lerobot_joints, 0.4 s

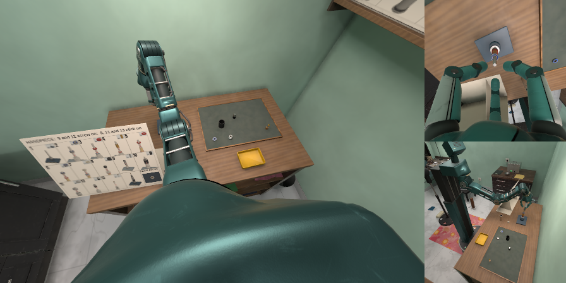R joints 1 59 75 20 -97 157, 669 24 1024, 0 0 -100, -86 -51 0, 34, tips 0 -26 153, 22 13 153, -22 13 153. Torso joints 614. Base. Camera 98 -25 1493, 48 -19 -86, -36 -93 0
{"j1.pos": 1.2, "j2.pos": 58.7, "j3.pos": 74.8, "j4.pos": 19.8, "j5.pos": -97.3, "j6.pos": 157.1, "grip.pos": 23, "thumb_x.pos": 0.0, "thumb_y.pos": -25.6, "thumb_z.pos": 152.6, "index_x.pos": 22.3, "index_y.pos": 12.8, "index_z.pos": 153.0, "middle_x.pos": -21.8, "middle_y.pos": 12.6, "middle_z.pos": 152.7, "t1.pos": 613.7, "forward.pos": 0.0, "left.pos": 0.0, "turn_left.pos": 0.0}

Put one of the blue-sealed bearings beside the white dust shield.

{"j1.pos": 1.3, "j2.pos": 52.7, "j3.pos": 74.0, "j4.pos": 19.7, "j5.pos": -90.9, "j6.pos": 154.8, "grip.pos": 23, "thumb_x.pos": 0.0, "thumb_y.pos": -26.1, "thumb_z.pos": 152.5, "index_x.pos": 22.4, "index_y.pos": 12.8, "index_z.pos": 152.9, "middle_x.pos": -22.1, "middle_y.pos": 12.3, "middle_z.pos": 152.7, "t1.pos": 613.7, "forward.pos": 0.1, "left.pos": 0.1, "turn_left.pos": 0.0}
